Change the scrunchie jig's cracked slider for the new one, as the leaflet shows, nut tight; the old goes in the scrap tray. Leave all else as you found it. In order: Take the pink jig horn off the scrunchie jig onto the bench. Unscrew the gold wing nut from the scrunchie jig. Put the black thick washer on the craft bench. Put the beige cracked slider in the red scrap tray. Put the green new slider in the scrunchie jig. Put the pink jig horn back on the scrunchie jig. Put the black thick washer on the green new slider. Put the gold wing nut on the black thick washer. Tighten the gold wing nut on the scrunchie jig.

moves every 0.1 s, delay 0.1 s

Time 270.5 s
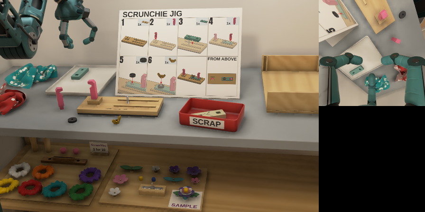C525 R423587566501600500403501476048t500468636i528516636m472516636e399564506

R485492540500498501500
R489491542500497500500
R491490544501497500500
R490490544
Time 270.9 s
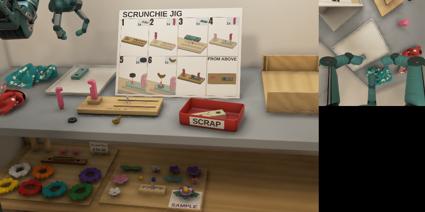C525 R415584583501600499404500472048t500468636i528516636m472516636e396553518

R491492539501499500500
R493495533501498500500
R495497525
R497498517
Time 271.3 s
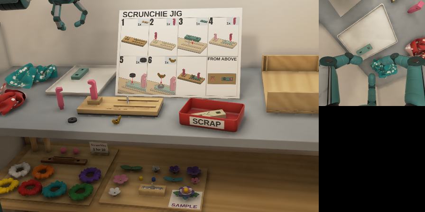C525 R411580600500600500405500469048t500468636i528516636m472516636e394535530

R499499509
hold
hold
hold
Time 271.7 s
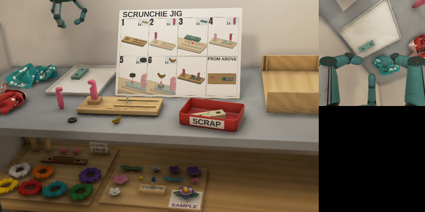C525 R411580605500600500405500469048t500468636i528516636m472516636e393527533

R500504500e500505500
R500510500e500510500
R500516500e500516500
R500521500e500520500
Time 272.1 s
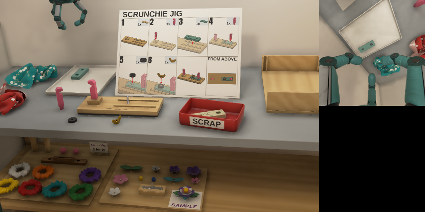C525 R411582605500600501405500469048t500468636i528516636m472516636e393529533

R500526500e500522500
R500525500e500522500
R500522500e500521500
R500520500e500520500
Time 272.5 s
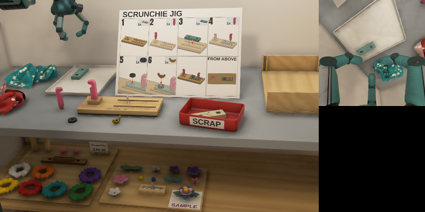C525 R411593605500600500405500469048t500468636i528516636m472516636e393539533

R500519500e500520500
R500519500e500520500
R500519500e500520500
R500520500e500520500
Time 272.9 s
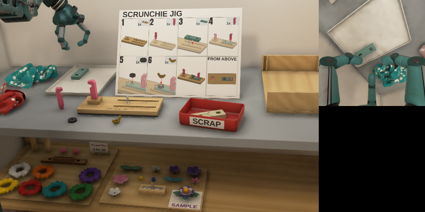C525 R410602605500600501405500469048t500468636i528516636m472516636e393548533

R500520500e500520500
R500520500e500520500
R500519500e500520500
R500515500e500520500
